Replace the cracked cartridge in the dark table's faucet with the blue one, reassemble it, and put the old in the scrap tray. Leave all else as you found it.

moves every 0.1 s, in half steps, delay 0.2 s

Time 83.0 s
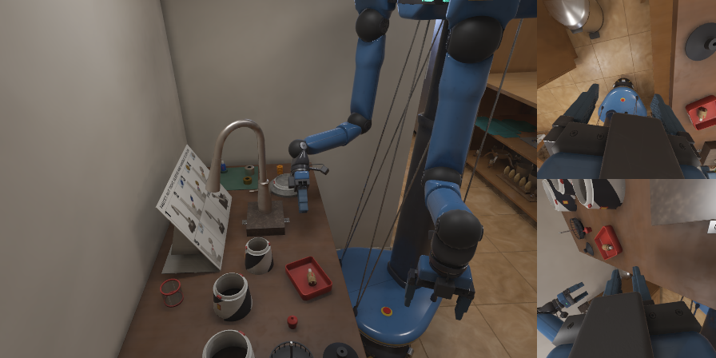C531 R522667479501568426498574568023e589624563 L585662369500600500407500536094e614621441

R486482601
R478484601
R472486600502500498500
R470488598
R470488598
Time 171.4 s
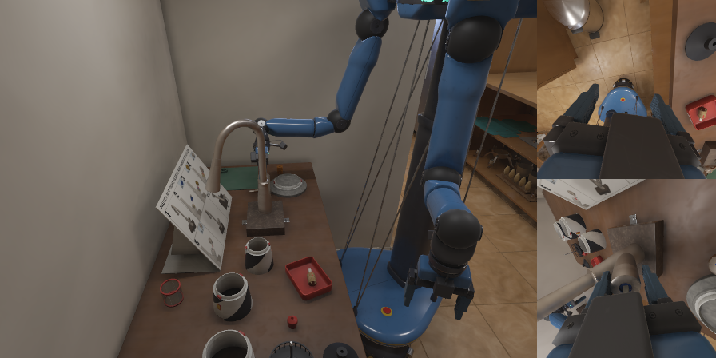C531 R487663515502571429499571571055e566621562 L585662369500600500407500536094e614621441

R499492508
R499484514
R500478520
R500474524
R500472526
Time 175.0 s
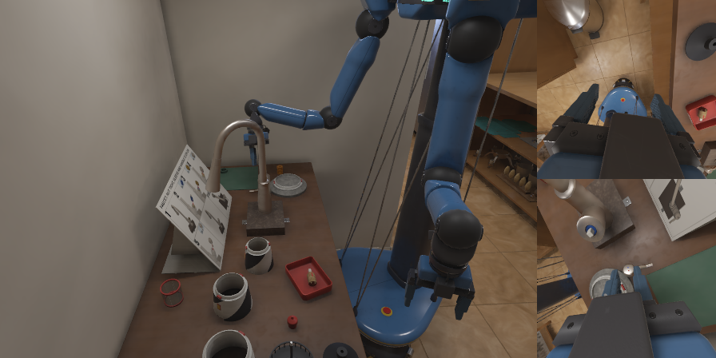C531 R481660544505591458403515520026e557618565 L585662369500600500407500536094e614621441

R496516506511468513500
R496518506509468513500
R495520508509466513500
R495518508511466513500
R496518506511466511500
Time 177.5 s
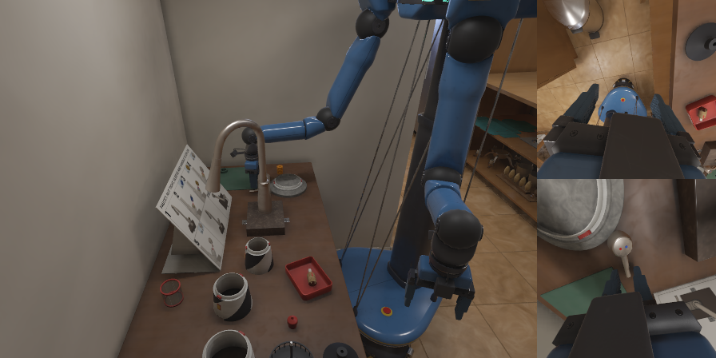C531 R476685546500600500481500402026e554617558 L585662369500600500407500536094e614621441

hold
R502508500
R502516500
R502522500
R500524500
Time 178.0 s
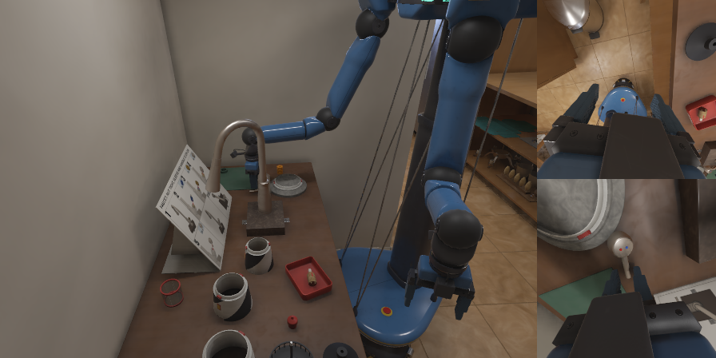C531 R476687546501600500481500402026e554616558 L585662369500600500407500536094e614621441

R500524502
R500522502
R500516502
R500508500
hold
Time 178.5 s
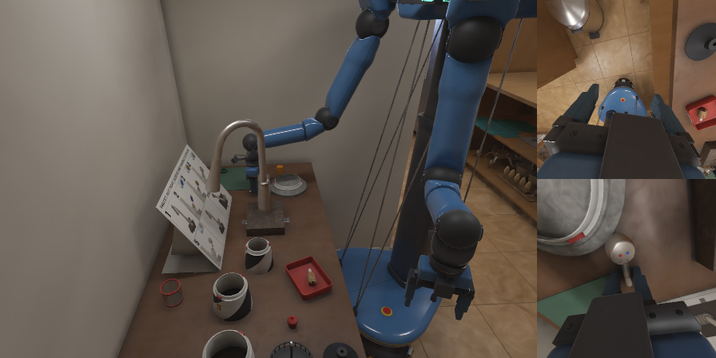C531 R476693546501600500481500402026e553616558 L585662369500600500407500536094e614621441

R500500500
R500500500500500500495
hold
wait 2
R500500500500500500495
hold
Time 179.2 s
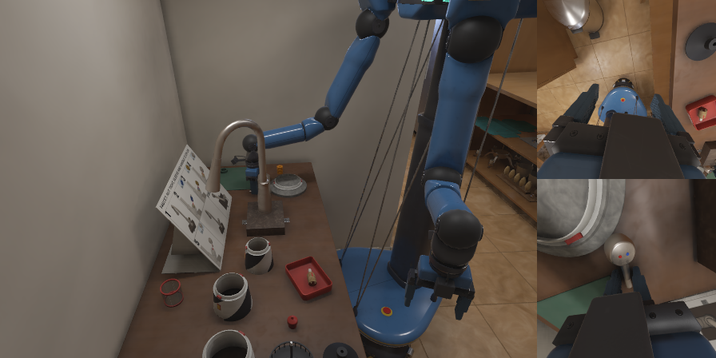C531 R476694546500600500481500402021e553616558 L585662369500600500407500536094e614621441

R500500500500500500495
hold
R502500500500498500497
hold
R502500502500500500497
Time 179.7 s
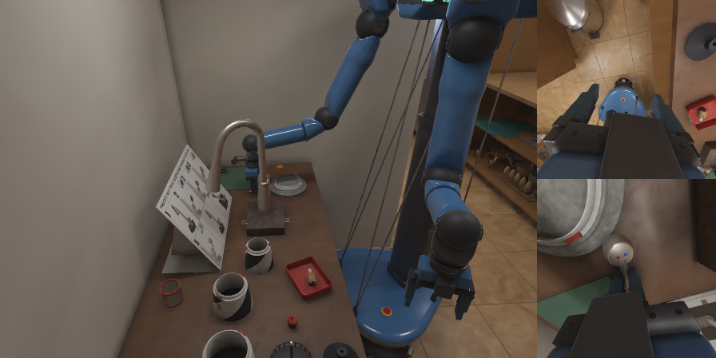C531 R476694546500600500481500402012e552616558 L585662369500600500407500536094e614621441

R502500502500500500497
R502500502500500500497
R502500502500500500497
R502500502500500500497
R502500500500498500497
R500498500500498500497
R498496500500500500497
R490494497500500500497
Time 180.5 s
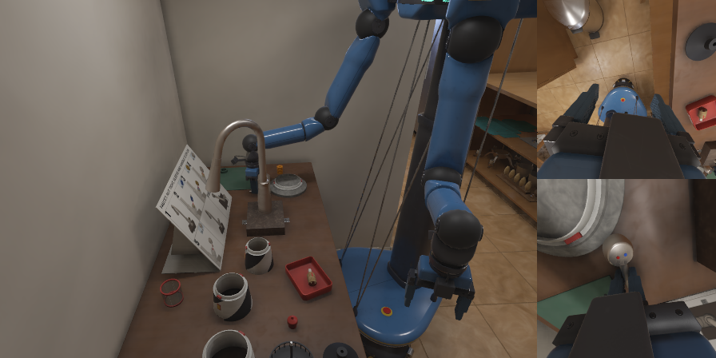C531 R476694546500600500481500402012e552616558 L585662369500600500407500536094e614621441

R484494495500500500497
R481496492500500500497
R479498492500500500497
R480500494500498500497
R484502495500498500497
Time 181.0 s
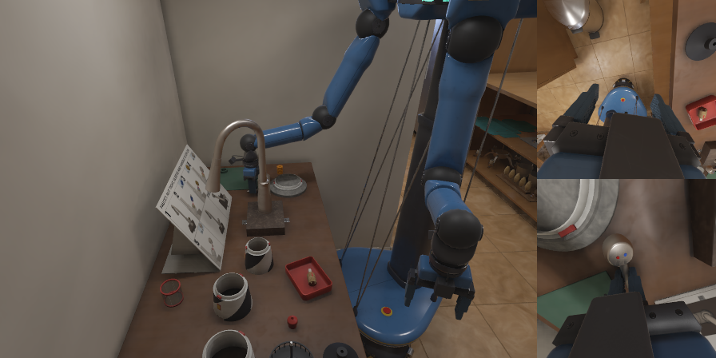C531 R472693545501600500481500402012e548613557 L585662369500600500407500536094e614621441

R488504495500500502497
R492506497500502500497
R498504500500500500497
R500504500500500500514
R500504500500500500510
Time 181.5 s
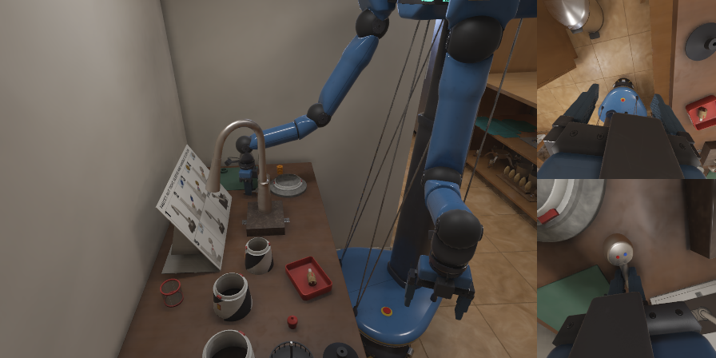C531 R469694544500600500481500402012e544611556 L585662369500600500407500536094e614621441

hold
hold
hold
hold
hold
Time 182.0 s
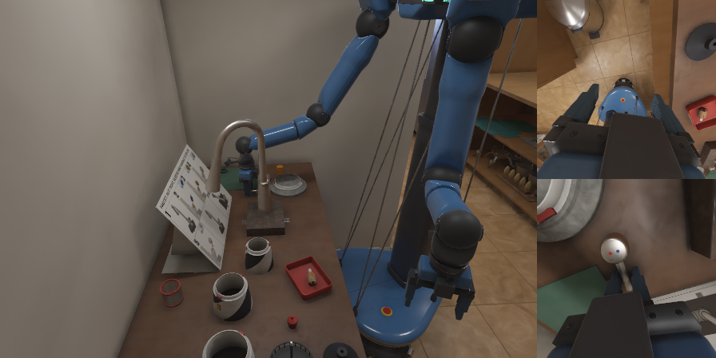C531 R469695544500600500481500402022e544611556 L585662369500600500407500536094e614621441

hold
hold
R502494500500500500534
R502488500
R502482500
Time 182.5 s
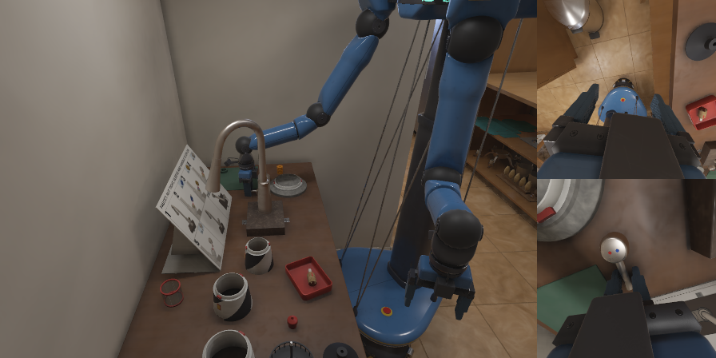C531 R469694544500600500481500402022e544611556 L585662369500600500407500536094e614621441

R502476502
R502472502
R500470500
R500472498
R500476498
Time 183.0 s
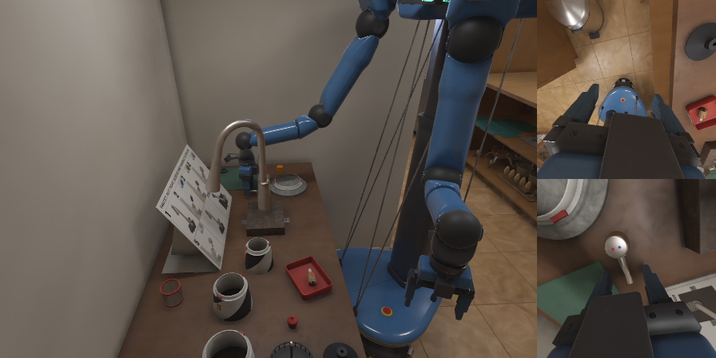C531 R469688544500600500481500402056e547613556 L585662369500600500407500536094e614621441

R500484498
R500490500
R500496500
hold
hold
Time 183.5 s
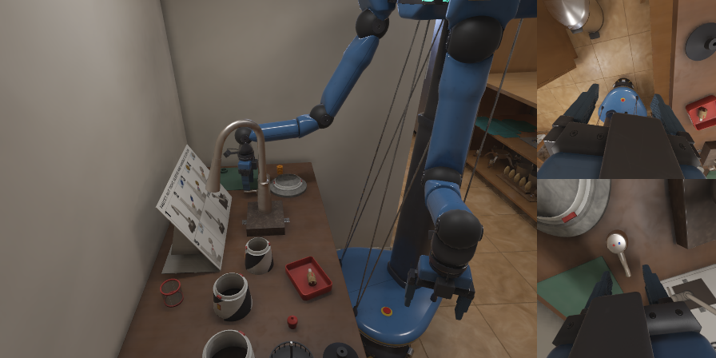C531 R469683543500600500481500402056e547613556 L585662369500600500407500536094e614621441

R510502501500496500496
R524504500500492500500
R542508497500488500500
R554510498500486500500
R548518500500488500500
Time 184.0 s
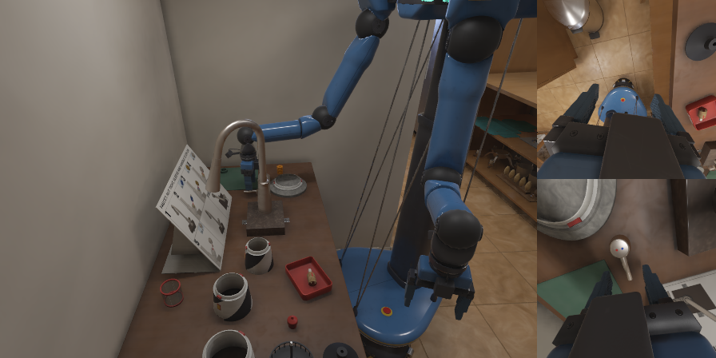C531 R474684543500600500487500401052e552616557 L585662369500600500407500536094e614621441

R530526500500492500500
R514532501500496500500
R504532500
R498526500
R498518500
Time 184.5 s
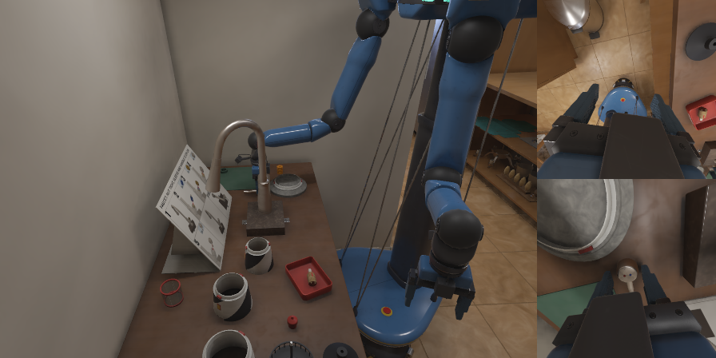C531 R482692543500600500493500400052e559618558 L585662369500600500407500536094e614621441

R502508502
hold
hold
hold
R500502498
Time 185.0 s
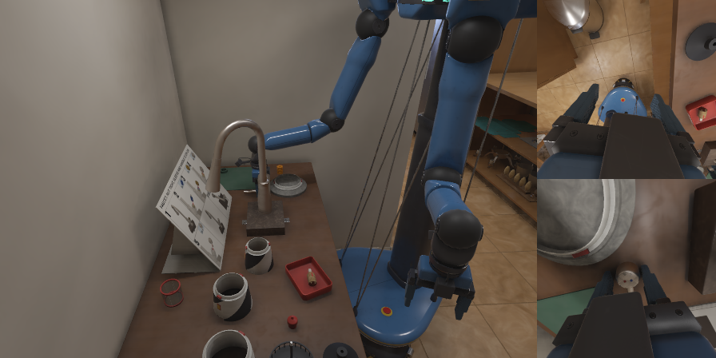C531 R481694544500600500493500400052e558618558 L585662369500600500407500536094e614621441

R502504496
R502504496
R504504498
hold
hold
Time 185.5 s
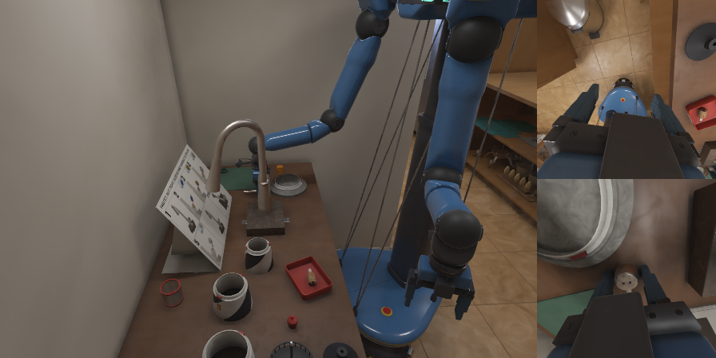C531 R482695543500600500493500400052e559618558 L585662369500600500407500536094e614621441

R500498500500500500460
R500498500500500500460
R500500500500500500460
hold
R500500500500500500460
R500500500500500500490
R500500500500500500490
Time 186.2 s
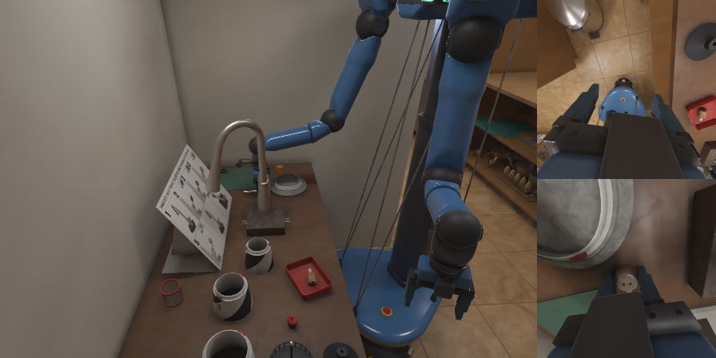C531 R482695543500600500493500400040e559618558 L585662369500600500407500536094e614621441

R500500500500500500490
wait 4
R500496500
R500492500
R500488500
R500488500
R500492500
hold
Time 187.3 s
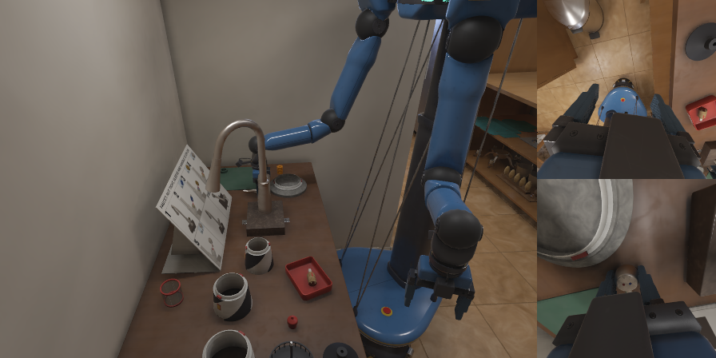C531 R482693543500600500493500400040e559618558 L585662369500600500407500536094e614621441

hold
R500492504500506500500
R499482508498514500500
R497472510498524500500
R495466512498532500500
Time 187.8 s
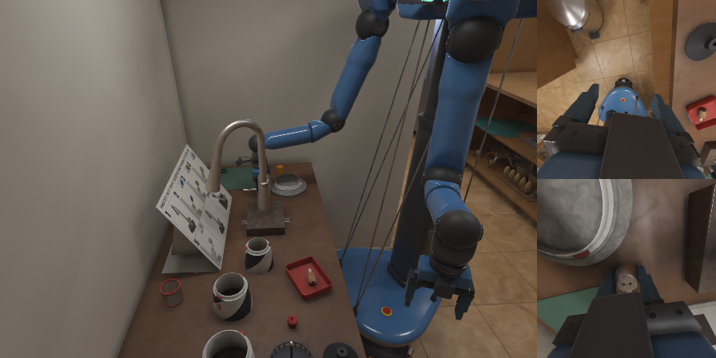C531 R482692543500600500490500401040e560619558 L585662369500600500407500536094e614621441

R495466512496534498500
R495468510496536498500
R493472507496536498500
R494476505494536498500
R495476508494536498500
